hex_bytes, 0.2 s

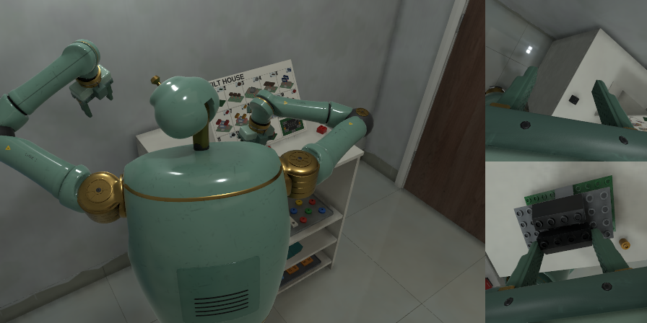R 39 820 1096, -19 98 5, 84 13 53, 63. L -421 608 1058, -9 90 42, 60 -29 75, 73. Base. Camera 926, 1 61 79, 100 -2 0

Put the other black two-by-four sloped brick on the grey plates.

8057F481C800800800857800800800800800800564800800800
